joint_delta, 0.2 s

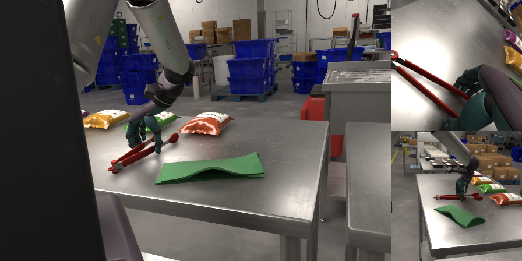R joints 46 41 8 91 41 53 -112, 506 -227 20, 0 0 -100, 71 71 0, 54, tips 15 11 125, 21 79 126, 4 80 126, -13 81 122, -27 80 110. Torso joints 677. Camera -332 -66 297, 90 -33 -27, -36 -93 -7

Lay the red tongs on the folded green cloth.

R500500500500500500500475t500509500i500490500m500494500r500504500l500511499
